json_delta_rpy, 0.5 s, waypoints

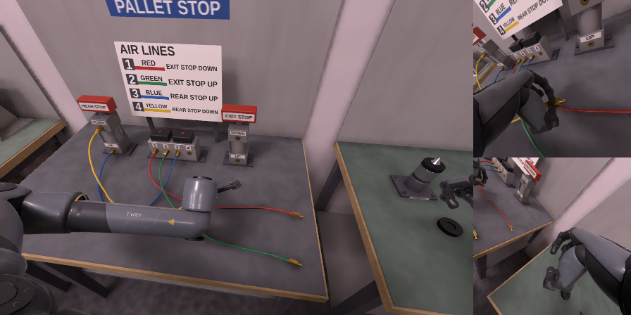R 432 -346 269, 0 0 -100, 90 44 0, 15, tips 17 24 108, 26 68 109, 6 44 75, -13 40 67. L 485 206 48, 8 -10 -99, -73 -68 1, 4, tips 17 -31 108, 25 -57 109, 6 -45 63, -14 -43 56. Base. Head 14 44. Camera 130 20 619, 70 17 -69, 24 -97 0

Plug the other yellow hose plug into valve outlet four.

{"right": {"position": {"x": -0.1, "y": 0.0, "z": -0.2}, "thumb": {"thumb_x": 0.0, "thumb_y": -0.2, "thumb_z": 0.0}, "index": {"index_x": -0.1, "index_y": 0.1, "index_z": 0.0}, "middle": {"middle_x": 0.0, "middle_y": 0.0, "middle_z": 0.1}, "ring": {"ring_x": -0.1, "ring_y": 0.0, "ring_z": 0.4}}, "left": {"position": {"x": 28.9, "y": 34.9, "z": 8.6}, "rotation": {"roll": 0.3, "pitch": 0.4, "yaw": 15.2}, "grip": 0.00, "thumb": {"thumb_x": 3.0, "thumb_y": -7.0, "thumb_z": -4.0}, "index": {"index_x": -1.0, "index_y": 4.7, "index_z": -2.1}, "middle": {"middle_x": 0.0, "middle_y": -0.1, "middle_z": 0.0}, "ring": {"ring_x": 0.2, "ring_y": 0.4, "ring_z": 0.4}}, "head": {"pan": -0.1, "tilt": 0.0}}
